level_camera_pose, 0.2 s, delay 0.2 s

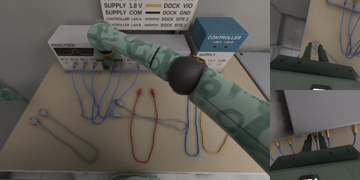R -106 408 455, 0 93 37, 100 0 0, 22. L -401 341 223, -1 92 40, 100 1 0, 22. Base. Head 0 54. Camera 473, 0 80 59, 100 0 0
R474602364500593537600500500022 L400585306499592540600501500022 B500500500 E500500

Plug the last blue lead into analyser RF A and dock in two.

R474600363500593537600500500022 L404586307500592540600501499022 E500499
